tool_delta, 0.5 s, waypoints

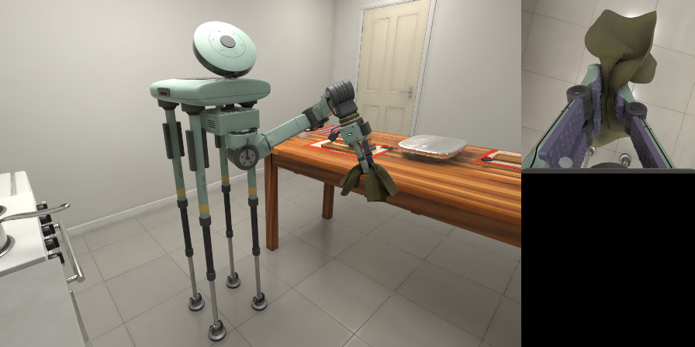R 329 303 842, 35 91 -22, -57 2 -82, 11. Camera 1339, -1 35 94, 100 3 0

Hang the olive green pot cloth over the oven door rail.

R425679467480513538495
